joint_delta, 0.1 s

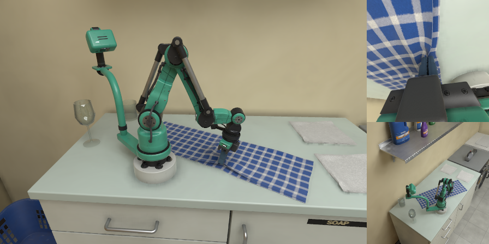R joints 40 25 156 6 101 33, 187 -136 27, -8 19 -98, -96 -29 2, 2. Camera -315 -536 484, 57 69 -44, 77 -64 -2

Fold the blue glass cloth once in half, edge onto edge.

R489450438502499511499
